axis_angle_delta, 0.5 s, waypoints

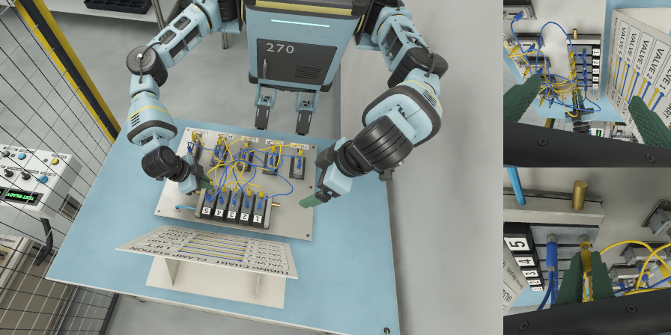R 543 -221 94, -20 50 -84, -93 -36 1, 11. L 619 75 340, -9 -37 -93, 97 -25 1, 110. Base. Camera 943 -26 911, -51 -7 -86, -15 99 1

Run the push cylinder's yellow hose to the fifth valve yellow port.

right position: -0.1 0.0 -1.1; rotation: -0.99 0.06 -0.13 0.2; gripper: 0.0
left position: 0.0 0.0 0.0
base: 0.0 0.0 0.0
